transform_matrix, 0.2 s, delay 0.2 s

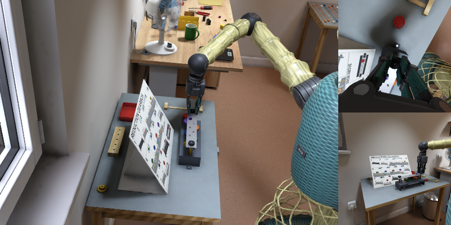R 530 -398 127, 0 0 -100, -98 22 0, 22. Camera 1021 1069 1123, -21 -81 -55, -98 21 7
matrix: -0.216 -0.976 0.000 0.530 -0.976 0.216 0.001 -0.398 -0.001 0.001 -1.000 0.127; gripper: 0.022

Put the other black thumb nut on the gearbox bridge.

matrix: -0.220 -0.976 0.000 0.530 -0.976 0.220 0.002 -0.399 -0.002 0.001 -1.000 0.124; gripper: 0.033
